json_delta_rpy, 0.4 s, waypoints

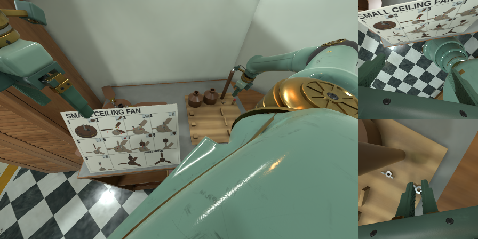R 250 -715 872, 15 -1 -99, -5 -100 0, 12. L 404 -4 1209, 0 0 -100, -89 -46 0, 110. Base. Head -46 54. Camera 104 -53 1399, 40 -42 -81, -72 -70 0

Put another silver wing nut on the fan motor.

{"right": {"position": {"x": -11.2, "y": 25.3, "z": 63.8}, "rotation": {"roll": 0.1, "pitch": 0.2, "yaw": 4.4}, "grip": 0.00}, "left": {"position": {"x": 0.8, "y": 0.3, "z": -1.3}}, "base": {"forward": -0.3, "left": -0.4, "turn_left": 0.0}}
